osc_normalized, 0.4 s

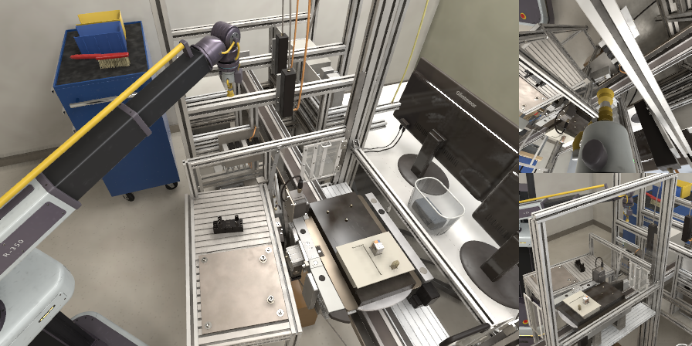R 268 854 275, 0 0 -100, -36 93 0, 40. Camera 769 97 866, -32 61 -73, 89 46 0

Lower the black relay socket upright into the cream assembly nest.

[0.315, -0.403, -0.097, 0.004, 0.004, 0.461, -1.00]
